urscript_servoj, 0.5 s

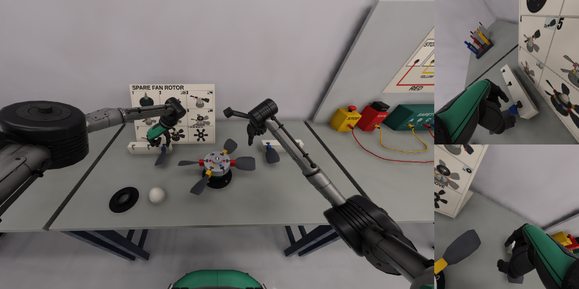R joints 44 20 -35 96 10 -93 47, 582 -143 132, 2 -2 -100, 96 -27 2, 19, tips 15 23 124, 15 71 125, 7 43 74, -10 40 66, -21 39 59. L joints 92 19 -112 53 72 -92 127, 609 257 75, 0 0 -100, 1 -100 0, 19, tips 15 -23 124, 15 -71 126, 6 -44 74, -10 -40 66, -21 -39 60. Torso joints 296. Base. Head 0 39. Camera 118 0 537, 73 0 -69, 0 -100 0
servoj([0.7633, 0.3498, -0.6064, 1.6841, 0.1683, -1.6172, 0.8169]) # right
rq_move(205) # right
set_thumb([0.015, 0.023, 0.124]) # right
set_index([0.015, 0.071, 0.125]) # right
set_middle([0.007, 0.043, 0.074]) # right
set_ring([-0.010, 0.040, 0.066]) # right
set_little([-0.021, 0.039, 0.059]) # right
servoj([1.6029, 0.3368, -1.9620, 0.9210, 1.2626, -1.6041, 2.2241]) # left
rq_move(204) # left
set_thumb([0.015, -0.023, 0.124]) # left
set_index([0.015, -0.071, 0.126]) # left
set_middle([0.006, -0.044, 0.074]) # left
set_ring([-0.010, -0.040, 0.066]) # left
set_little([-0.021, -0.039, 0.060]) # left
set_torso([0.296])
set_base([0.000, 0.000, 0.0000])
set_head([0.0009, 0.6814])

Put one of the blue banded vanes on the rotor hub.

servoj([0.8030, 0.2808, -0.5859, 1.5625, -0.0012, -1.7553, 1.0595]) # right
set_index([0.015, 0.070, 0.125]) # right
rq_move(202) # left
set_thumb([0.015, -0.023, 0.125]) # left
set_middle([0.007, -0.044, 0.074]) # left
set_base([0.000, 0.000, 0.0003])
